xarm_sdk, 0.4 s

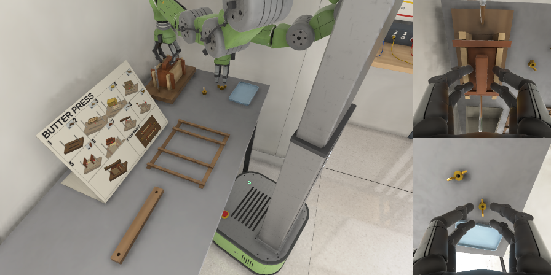R 392 -154 65, 0 0 -100, 43 -90 -1, 28, tips 19 -22 147, 18 22 146, -18 21 146, -18 -22 146. L 615 -37 138, 0 0 -100, -96 -28 0, 34, tips 18 25 147, 18 -25 146, -18 -25 146, -18 25 147. Base. Camera -200 742 819, 41 -54 -74, -79 -61 0
right.set_servo_cartesian([392.1, -153.5, 65.5, -179.7, 0.1, 25.7])
right.set_gripper_position(186)
right.move_thumb(18.6, -22.0, 146.6)
right.move_index(18.4, 21.6, 146.3)
right.move_middle(-18.4, 21.5, 146.3)
right.move_ring(-18.4, -21.7, 146.3)
left.set_servo_cartesian([615.4, -36.5, 138.1, 179.9, -0.1, -73.6])
left.set_gripper_position(228)
left.move_thumb(18.1, 25.1, 146.7)
left.move_index(18.4, -24.8, 146.1)
left.move_middle(-18.4, -24.9, 146.5)
left.move_ring(-18.4, 24.7, 146.7)
base.move(0.0, 0.0, 0.0)

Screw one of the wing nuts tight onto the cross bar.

right.set_servo_cartesian([392.0, -153.6, 65.4, -179.7, 0.1, 25.7])
right.set_gripper_position(183)
right.move_thumb(18.6, -21.2, 145.8)
right.move_index(18.4, 21.2, 146.2)
right.move_middle(-18.4, 21.1, 146.3)
right.move_ring(-18.4, -21.3, 146.3)
left.set_servo_cartesian([592.9, -37.4, 162.3, 179.8, -0.1, -73.6])
left.set_gripper_position(231)
left.move_thumb(18.1, 25.2, 146.7)
left.move_index(18.4, -24.6, 146.1)
left.move_middle(-18.4, -25.4, 146.4)
left.move_ring(-18.4, 24.6, 146.7)
